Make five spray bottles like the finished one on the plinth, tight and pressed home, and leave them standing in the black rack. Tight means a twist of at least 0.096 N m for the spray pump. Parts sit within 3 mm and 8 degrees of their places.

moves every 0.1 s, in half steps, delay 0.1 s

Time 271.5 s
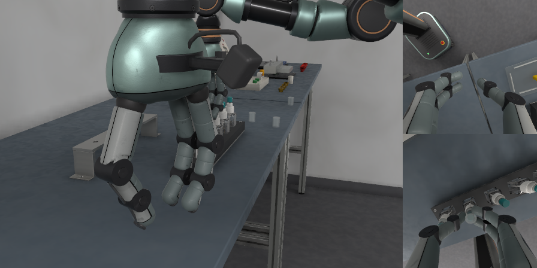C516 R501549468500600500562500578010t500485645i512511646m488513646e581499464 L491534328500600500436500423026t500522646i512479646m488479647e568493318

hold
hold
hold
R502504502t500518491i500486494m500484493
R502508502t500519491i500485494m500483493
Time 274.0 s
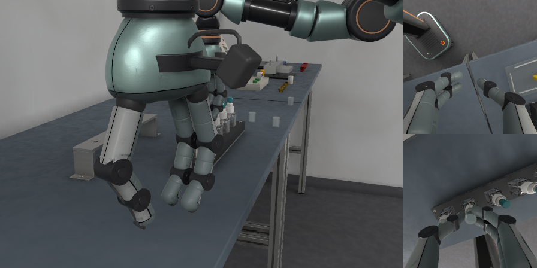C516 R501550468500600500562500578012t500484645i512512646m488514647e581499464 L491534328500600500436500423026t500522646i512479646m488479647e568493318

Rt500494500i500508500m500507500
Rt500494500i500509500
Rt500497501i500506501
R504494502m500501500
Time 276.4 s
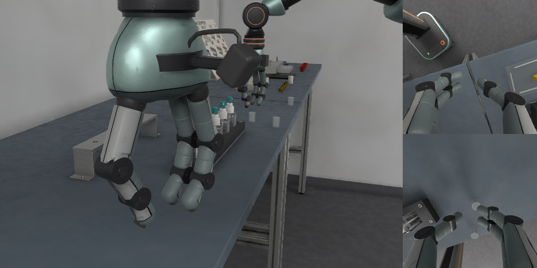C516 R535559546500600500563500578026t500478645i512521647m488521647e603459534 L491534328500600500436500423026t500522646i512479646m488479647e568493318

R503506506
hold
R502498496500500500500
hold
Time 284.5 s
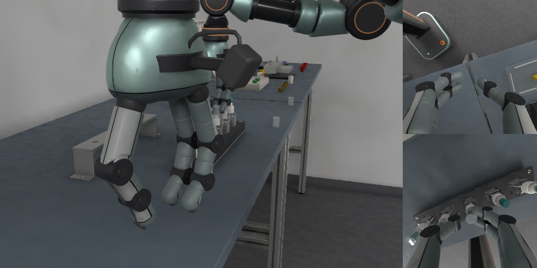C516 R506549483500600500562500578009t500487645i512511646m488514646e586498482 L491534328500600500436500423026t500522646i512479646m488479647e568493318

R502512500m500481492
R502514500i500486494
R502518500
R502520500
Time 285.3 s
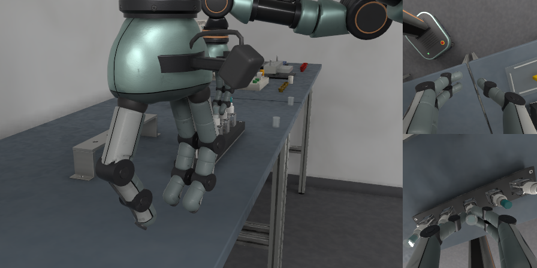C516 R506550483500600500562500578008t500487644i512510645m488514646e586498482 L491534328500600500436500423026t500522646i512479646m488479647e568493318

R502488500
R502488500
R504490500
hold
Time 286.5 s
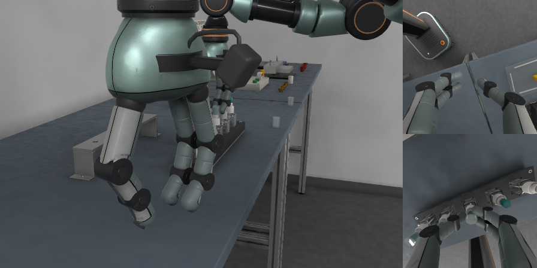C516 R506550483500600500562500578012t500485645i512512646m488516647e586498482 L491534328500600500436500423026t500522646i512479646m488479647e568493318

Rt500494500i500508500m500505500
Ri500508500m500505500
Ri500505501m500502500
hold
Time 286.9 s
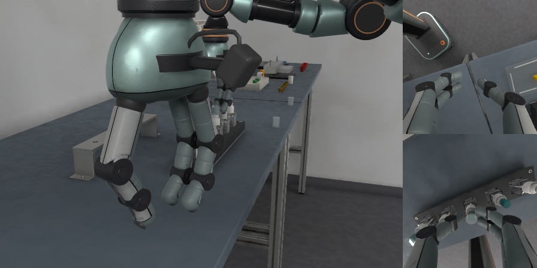C516 R506550483500600500562500578023t500480645i512518646m488521647e586498482 L491534328500600500436500423026t500522646i512479646m488479647e568493318

R502492500
R502482500
R502470500
R502460500
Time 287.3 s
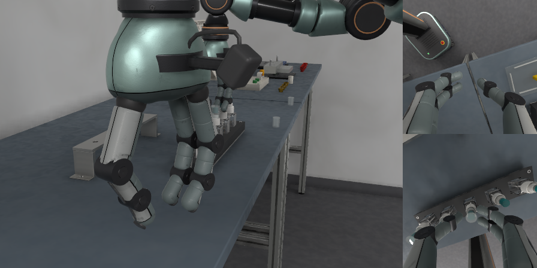C516 R506548483500600500562500578026t500479645i512521647m488521647e586498482 L491534328500600500436500423026t500522646i512479646m488479647e568493318

R502452500
R502460500t500499500
R502484500
R502504500
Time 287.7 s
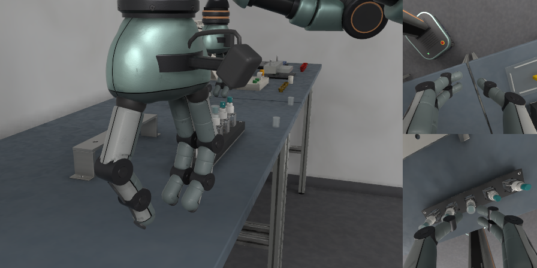C516 R506540483500600500562500578026t500478645i512521647m488521647e585497484 L491534328500600500436500423026t500522646i512479646m488479647e568493318

R502506500
hold
hold
B500498498
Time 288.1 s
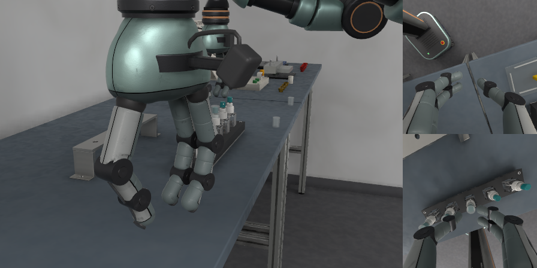C516 R506540483500600500562500578027t500478645i512521647m488521647e585497484 L491534328500600500436500423026t500522646i512479646m488479647e568493318

B498488486
R502500502 B495473470
B492461457
B492459455
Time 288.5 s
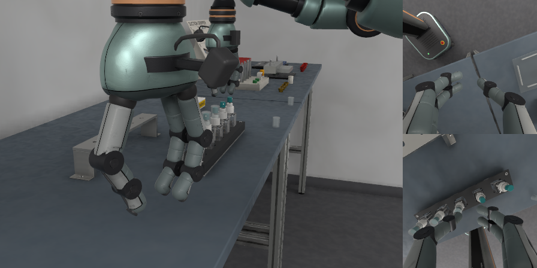C516 R512540494500600501567499574027t500478645i512521647m488521647e589497490 L487535339500600501431501427026t500522646i512479646m488479647e565493324

B493466463
B496481480
hold
hold
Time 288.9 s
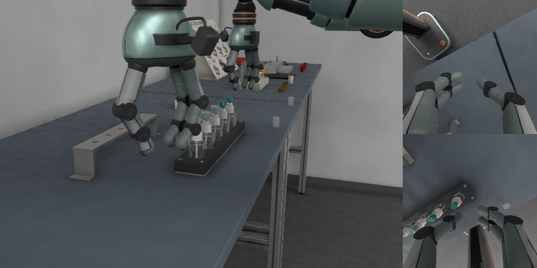C516 R525541517500600499573501568027t500478645i512521647m488521647e602497504 L487533366500600499425499434026t500522646i512479646m488479647e561493342

hold
hold
hold
hold
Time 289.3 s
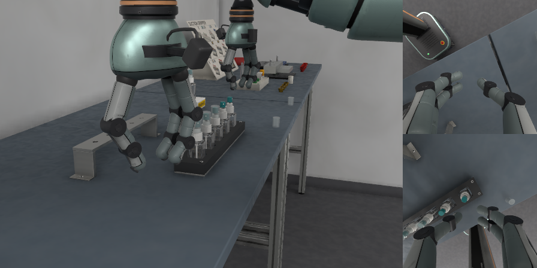C516 R523540512500600500573500568027t500478645i512521647m488521647e601497503 L485535361500600501425501433026t500522646i512479646m488479647e561493341

hold
hold
hold
hold
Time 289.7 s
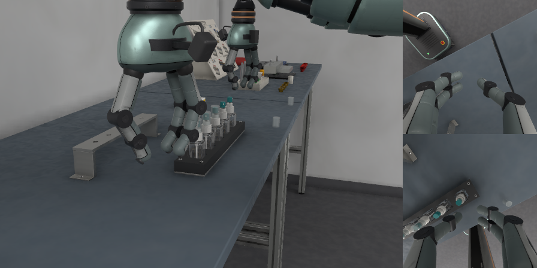C516 R524541515500600500573500568027t500478645i512521647m488521647e602497504 L486534363500600500425500433026t500522646i512479646m488479647e561493342

R508504505
R519512514
R538526525
R555540535
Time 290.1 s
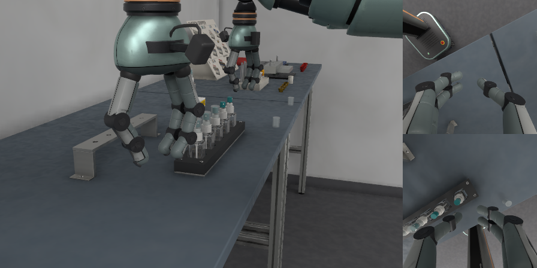C516 R526542516500600500573500568027t500478645i512521647m488521647e604497505 L486534363500600500425500433026t500522646i512479646m488479647e561493342

R572550547
R580554551
R580552553
R574546549
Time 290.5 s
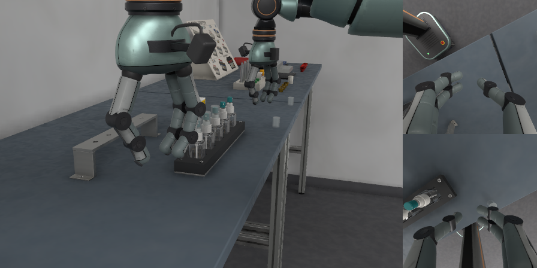C516 R541554526500600500573500568027t500478645i512521647m488521647e618490517 L486534363500600500425500433026t500522646i512479646m488479647e561493342

R553534535
R530524519
R513512507
hold
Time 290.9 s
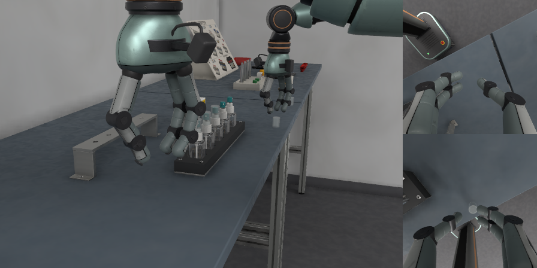C516 R551561533500600500573500568027t500478645i512521647m488521647e628483525 L486534363500600500425500433026t500522646i512479646m488479647e561493342

hold
hold
hold
hold
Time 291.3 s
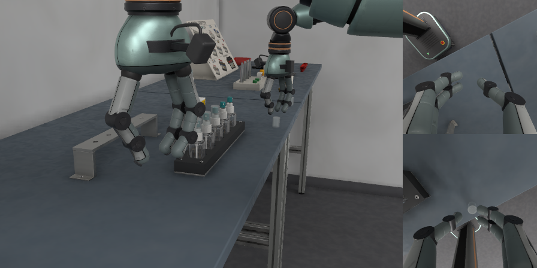C516 R551561533500600500573500568027t500478645i512521647m488521647e628483526 L486534363500600500425500433026t500522646i512479646m488479647e561493342

R502504500
R502512502
R502524502
R502532502
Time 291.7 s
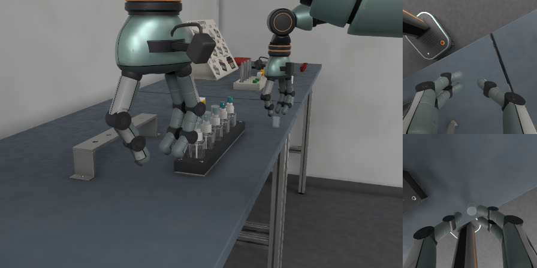C516 R551563533500600500573500568027t500478645i512521647m488521647e628483525 L486534363500600500425500433026t500522646i512479646m488479647e561493342

R502528500
R502518500
hold
hold
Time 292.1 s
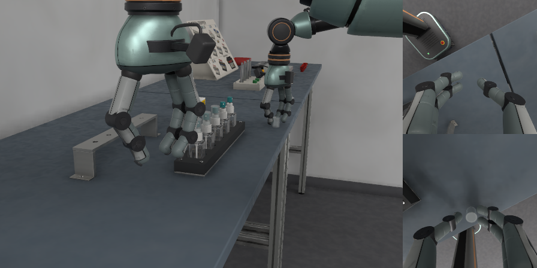C516 R551568533500600500573500568027t500478645i512521647m488521647e626486522 L486534363500600500425500433026t500522646i512479646m488479647e561493342

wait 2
Rt500503500i500496500m500496500
Rt500504500i500495500m500495500
Rt500504500i500495500m500495500
Rt500504500i500495500m500495500
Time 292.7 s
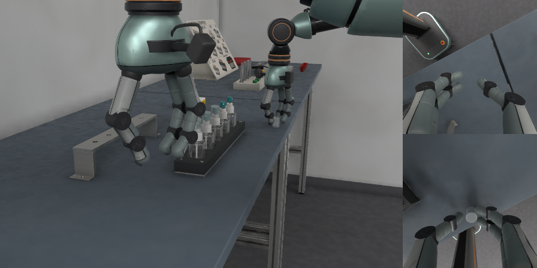C516 R551568533500600500573500568020t500480645i512517647m488518647e626486522 L486534363500600500425500433026t500522646i512479646m488479647e561493342

Rt500504500i500495500m500495500
Rt500504500i500495500m500495500
Rt500499500i500494500m500495500
Rt500503499i500497499m500498499
Rt500509496i500494497m500494497
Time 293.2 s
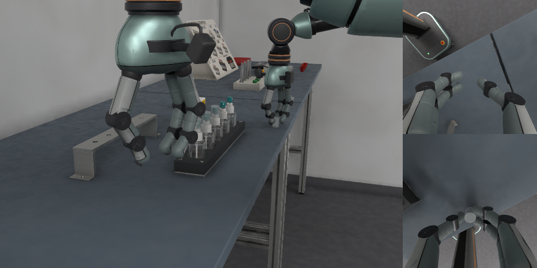C516 R551568533500600500573500568013t500482646i512512647m488513647e626486522 L486534363500600500425500433026t500522646i512479646m488479647e561493342

R500500498t500516494i500491496m500491496
R500498498t500516494i500490495m500490496
R502490500i500489495
R500480498i500488495m500490496
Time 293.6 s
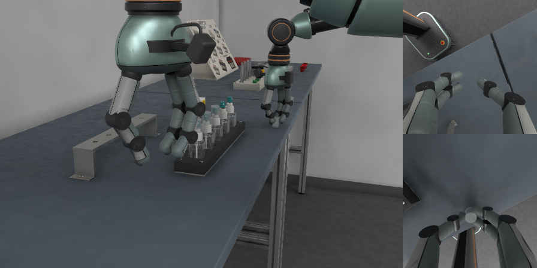C516 R551568533500600500573500568010t500485645i512512647m488512646e626486522 L486534363500600500425500433026t500522646i512479646m488479647e561493342

R487464487
R472450473
R450442455
R433440440500502500500
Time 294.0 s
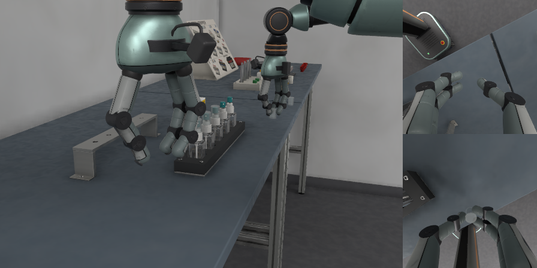C516 R545559528500600500573500568010t500485645i512512647m488512646e624488520 L486534363500600500425500433026t500522646i512479646m488479647e561493342

R422438431
R422444429500502498500
R420448429500502500500
R420450429500502500500
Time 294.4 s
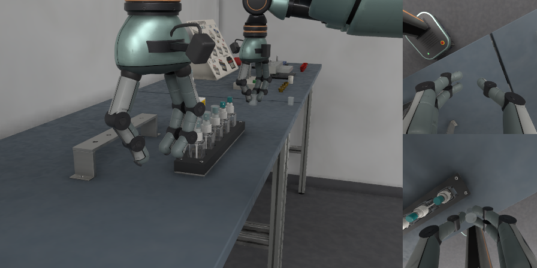C516 R530548515500600500574500567010t500485645i512512647m488512646e611496507 L486534363500600500425500433026t500522646i512479646m488479647e561493342

R424458431500502500500
R433468438500502500500
R452484456
R470498473
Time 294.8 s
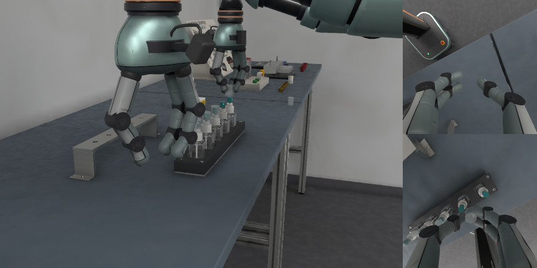C516 R514540501500600500575500566010t500485645i512512647m488512646e592499487 L486534363500600500425500433026t500522646i512479646m488479647e561493342

R489504489
hold
hold
hold
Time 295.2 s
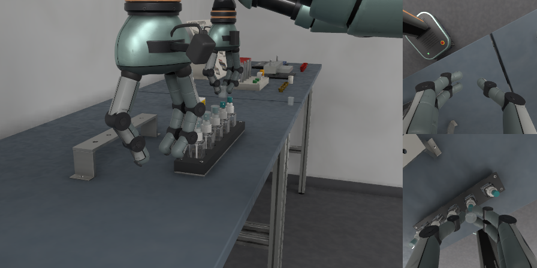C516 R512541498500600500575500566010t500485645i512512647m488512646e588498482 L486534363500600500425500433026t500522646i512479646m488479647e561493342

R502498500
hold
hold
R502498502
hold
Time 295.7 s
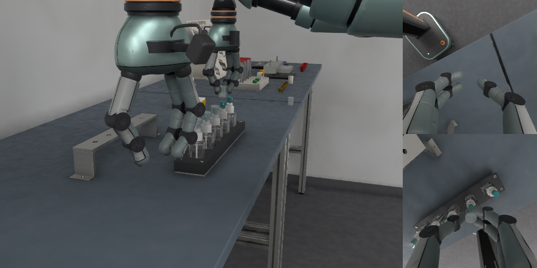C516 R511540498500600500575500566010t500485645i512512647m488512646e588498482 L486534363500600500425500433026t500522646i512479646m488479647e561493342

hold
hold
R504500500
R504504500
R504508500
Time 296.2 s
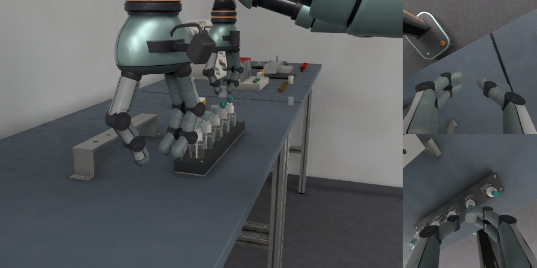C516 R512541499500600500575500566010t500485645i512512647m488512646e588498483 L486534363500600500425500433026t500522646i512479646m488479647e561493342

R502510500
R502510500
R502510500
R504510500
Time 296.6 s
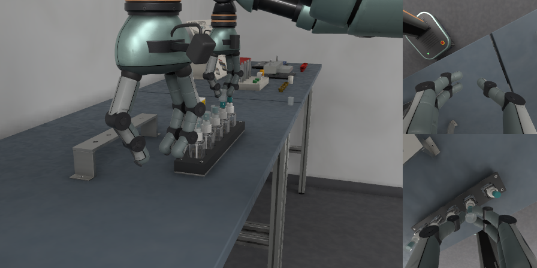C516 R512543498500600500575500566010t500485645i512512647m488512646e589498483 L486534363500600500425500433026t500522646i512479646m488479647e561493342

R504510500
R502510500
R502510500
R502510500
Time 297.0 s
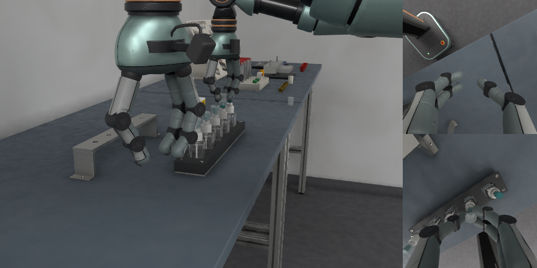C516 R512545498500600500575500566010t500485645i512512647m488512646e589499483 L486534363500600500425500433026t500522646i512479646m488479647e561493342

R502510500
R502510502
R502510502
R502510500
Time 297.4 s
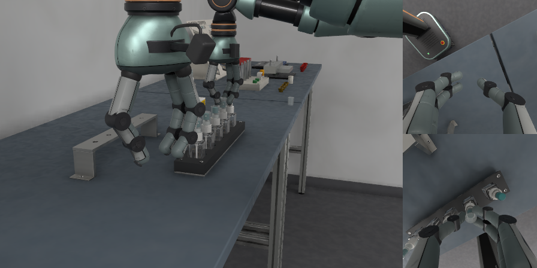C516 R512548499500600500575500566010t500485645i512512647m488512646e590499483 L486534363500600500425500433026t500522646i512479646m488479647e561493342

hold
hold
R502500500
R502504500t500518491i500484493m500486494
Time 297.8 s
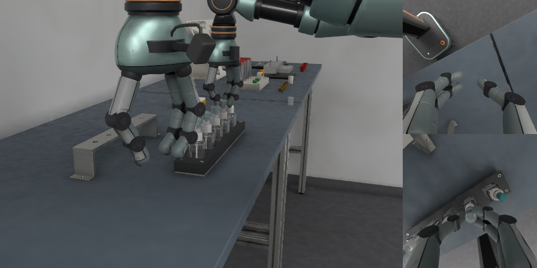C516 R512549498500600500575500566010t500485645i512512647m488512646e590499483 L486534363500600500425500433026t500522646i512479646m488479647e561493342

R502508500t500519490i500483492m500485493
R504510500t500520490
R504512500t500519491m500485494
R504516500
